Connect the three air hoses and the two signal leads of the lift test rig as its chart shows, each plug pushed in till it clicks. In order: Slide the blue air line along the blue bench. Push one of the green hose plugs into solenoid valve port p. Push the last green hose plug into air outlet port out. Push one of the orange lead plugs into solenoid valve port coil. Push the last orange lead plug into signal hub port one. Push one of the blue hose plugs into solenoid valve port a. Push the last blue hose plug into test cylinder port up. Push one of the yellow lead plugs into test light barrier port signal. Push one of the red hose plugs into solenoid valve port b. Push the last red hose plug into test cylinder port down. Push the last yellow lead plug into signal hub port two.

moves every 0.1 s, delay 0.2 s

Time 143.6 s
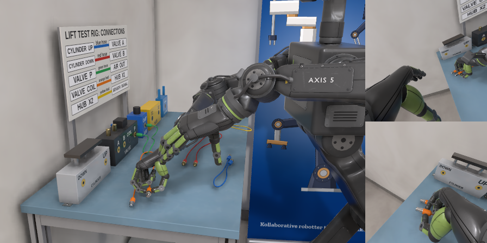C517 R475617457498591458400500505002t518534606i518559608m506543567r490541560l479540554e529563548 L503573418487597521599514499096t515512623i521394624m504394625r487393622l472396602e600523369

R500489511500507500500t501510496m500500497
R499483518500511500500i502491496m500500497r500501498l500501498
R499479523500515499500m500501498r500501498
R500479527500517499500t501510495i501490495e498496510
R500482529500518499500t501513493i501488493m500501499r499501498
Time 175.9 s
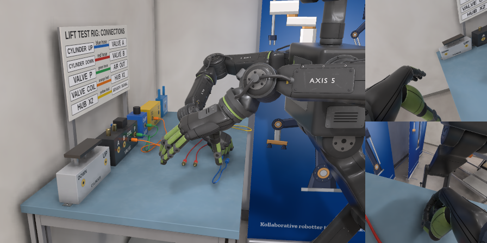C517 R537624549514591538594499466000t517539606i520549607m507545563r490543556l478542551e534547594 L503573418487597521599514499096t515512623i521394624m504394625r487393622l472396602e600524369

hold
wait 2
Ri501496497
Rt501501499i500502499m500500502r500499502l500499501
Rt500494500i498510500m500499507r500498507l501498505
Rt500490502i498514501r500498506l501498508
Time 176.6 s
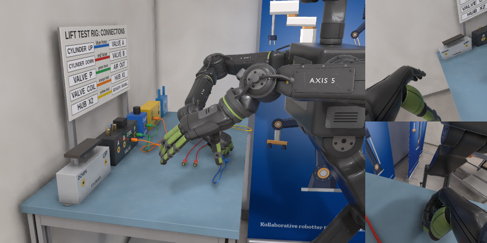C517 R537624549514591538594500466000t517539606i520549607m507545563r490543556l478541551e534547594 L503573418487597521599514499096t515512623i521394624m504394625r487393622l472396602e600524369

Ri498512501m500498506r500499509l501499507
Rt500495501m500498504r500499508l500500505
Rt500498499m499500504r500500507l500500504
hold
Rr500501506l500500501
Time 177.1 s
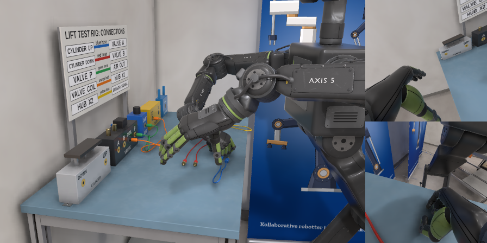C517 R537624549514592538594499466008t517530608i518564608m507542571r490540563l479539559e534546594 L503573418487597521599514499096t515512623i521394624m504394625r487393622l472396602e600524369

Rl500500499
R500504501
R500497500
R501490497r499501504
R503487488r499500501
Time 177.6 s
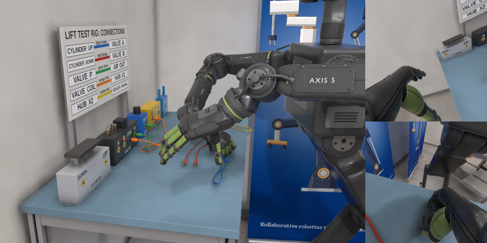C517 R537623549514592538594499466010t517529606i517565608m506543574r490540567l479539560e534546594 L503573418487597521599514499096t515512623i521394624m504394625r487393622l472396602e600524369

R504487479r500500499
R505491476r500500498
R506494475
R506496475r500500498
R505496476r500500498
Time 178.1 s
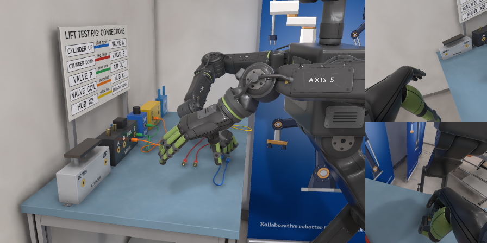C517 R538618541514591539594500466010t517529606i517565608m506543574r490540569l479539560e531544589 L503573418487597521599514499096t515512623i521394624m504394625r487393622l472396602e600523369

R505496479
R504497483
R503498492
hold
R501499501
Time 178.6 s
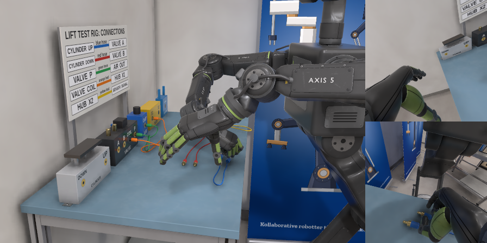C517 R540617529514591540594500466010t517529606i517565608m506543574r490540567l479539560e528545580 L503573418487597521599514499096t515512623i521394624m504394625r487393622l472396602e600523369

hold
hold
hold
hold
hold
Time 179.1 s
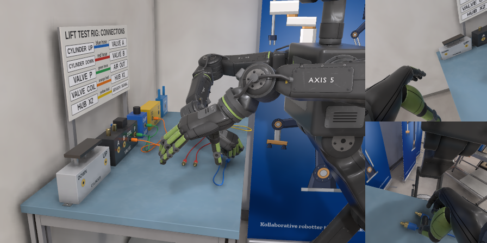C517 R540617528514591539594500466010t517529606i517565608m506543574r490540567l479539560e528545580 L503573418487597521599514499096t515512623i521394624m504394625r487393622l472396602e600523369

hold
hold
R494499505500497500500
R487499508500494500500
R485499509500493500500
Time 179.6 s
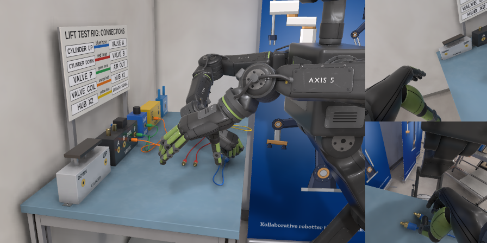C517 R540617528514591539594500466010t517529606i517565608m506543574r490540567l479539560e528545580 L503573418487597521599514499096t515512623i521394624m504394625r487393622l472396602e600523369

R486499508500494500500
R492499505500496501500
hold
hold
hold
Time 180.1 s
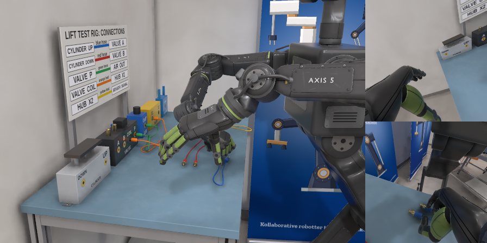C517 R533616532510591541597500475010t517529606i517565608m506543574r490540567l479539560e527545578 L503573418487597521599514499096t515512623i521394624m504394625r487393622l472396602e600523369

R501500501
hold
hold
R501500500
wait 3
R502504507
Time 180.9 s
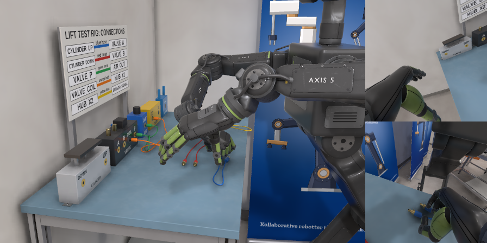C517 R533617532510591541597501476010t517529606i517565608m506543574r490540567l479539560e527545578 L503573418487597521599514499096t515512623i521394624m504394625r487393622l472396602e600523369

R502510512
R502514513500501500500
R502515511
R502515507
R501515504
R500514504
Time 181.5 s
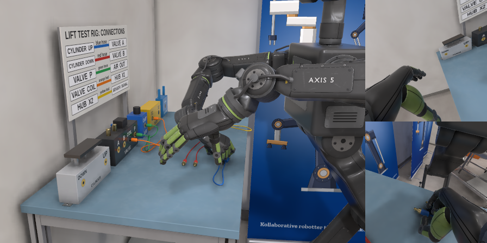C517 R534622536511591541597500475009t517529606i518564607m506543574r490540567l479539560e529548581 L503573418487597521599514499096t515512623i521394624m504394625r487393622l472396602e600523369

R499513504i498502504
R499513504
Ri498502505
Ri498502506r500500499
hold
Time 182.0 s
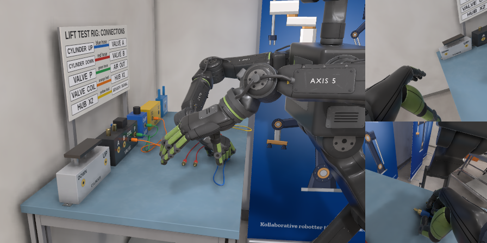C517 R534623536513591540597497475009t517529606i519563605m506543574r490540566l479539560e529549581 L504573418487597521599514499096t515512623i521394624m504394625r487393622l472396602e600524369

Ri497503506
hold
Ri497504506r501500500
hold
hold
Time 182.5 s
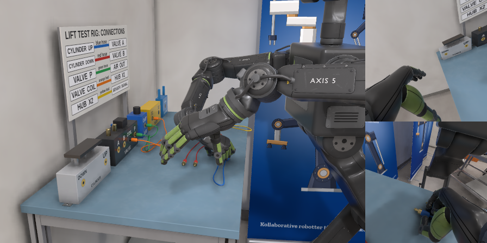C517 R534623536513591539597497475009t517529606i518563607m506543574r490540566l479539560e529549581 L504573418487597521599514499096t515512623i521394624m504394625r487393622l472396602e600524369

Ri497504505
hold
Ri496505505r499500500
hold
hold
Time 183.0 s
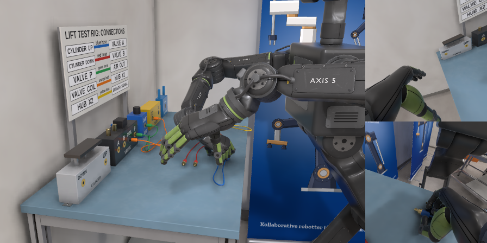C517 R534623536513591539597497475009t517529606i518563608m506543574r491540566l479539560e529549581 L504573418487597521599514499096t515512623i521394624m504394625r487393622l472396602e600524369

Rr500500501
Ri496505505
hold
hold
hold
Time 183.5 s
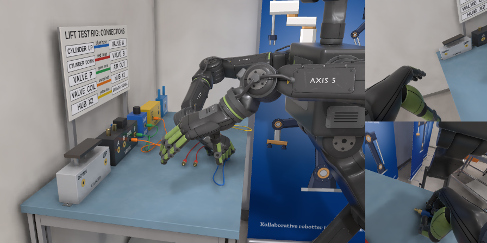C517 R534622536513591539597497475009t517529606i518563608m506543574r490540566l479539560e529549581 L504573418487597521599514499096t515512623i521394624m504394625r487393622l472396602e600524369

Ri496506504
hold
Rt500503500i498500503
Rt500505500i500496501
R500514502502501503500i500495500
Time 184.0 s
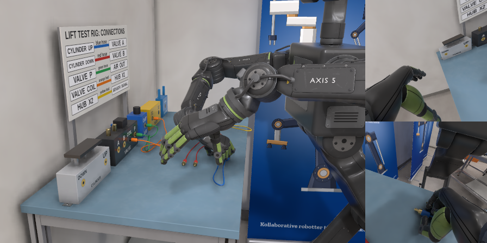C517 R534622536513591539597497475009t517529606i518564608m506543574r490540567l479539560e529549581 L504573418487597521599514499096t515512623i521394624m504394625r487393622l472396602e600524369

Rt500503500i500496500
Rt500502500i500496501
R498513503i500497501
Rt500498500i499501501r500500499
Rt501500499i500498500m500500499r500500498l500500498
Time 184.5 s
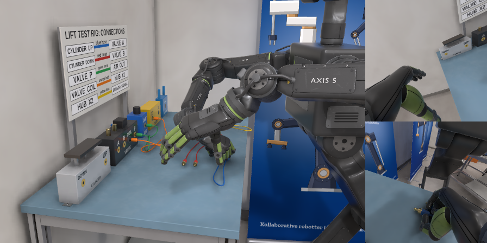C517 R535623536514591539597496475003t517534606i519561607m506543574r490540567l479539560e529549581 L504573418487597521599514499096t515512623i521394624m504394625r487393622l472396602e600524369

Rt501503498i500496499m501500497r500500497l501500497
Rr500500497
Rm500500497r500500497l501501497
R498508504m500500497r500500497
R497502504m500500497r500500497l501500498
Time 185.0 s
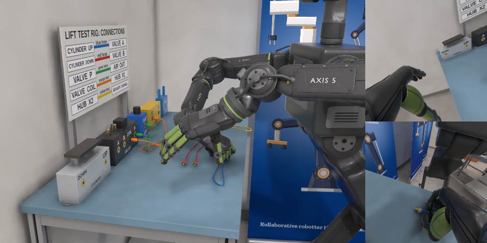C517 R535623536514591540597496475000t518537605i520560605m507543571r490540564l479539557e529549581 L504573418487597521599514499096t515512623i521394624m504394625r487393622l472396602e600524369

R497496503t500500499i499498501m500500497r500500497l500500498
R499490502i499499502m500500497r500500497l500500498e499489500
R501486501t500501500i500498501m500500497r500501498
R502485500t500502500r500501498l500501498
R503490500t499500503i500500502m500500503r500500503l500500503
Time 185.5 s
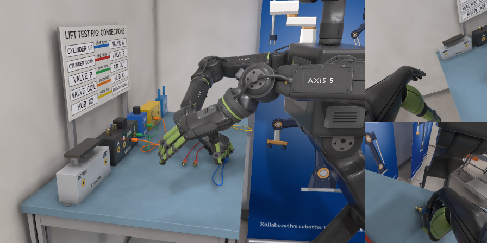C517 R533620537512591541597499474000t518537604i519558606m506544566r490540559l479540554e529545582 L503573418487597521599514499096t515512623i521394624m504394625r487393622l472396602e600523369

Rt499502502i500497502m500500509r500500507l500499507
Rt499502502
Rt500504500i500495500
Rt500496500i499503500
R502499498500502500500t501489501i499511500
